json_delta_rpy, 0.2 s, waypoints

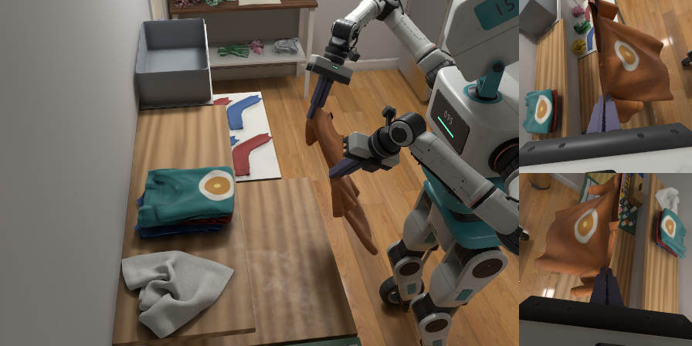R 507 -122 1198, 40 42 -81, 90 0 45, 3. L 510 146 1201, 40 -43 -81, -89 1 -45, 3. Base. Camera 837 1024 2006, -11 -74 -66, -99 15 0

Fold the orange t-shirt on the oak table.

{"right": {"position": {"x": 88.1, "y": -1.9, "z": -7.3}, "rotation": {"roll": 0.0, "pitch": -3.5, "yaw": 0.0}, "grip": 0.00}, "left": {"position": {"x": 86.6, "y": 2.3, "z": -7.3}, "rotation": {"roll": 0.0, "pitch": -3.5, "yaw": 0.5}, "grip": 0.00}, "base": {"forward": 0.2, "left": 0.0, "turn_left": 0.0}}
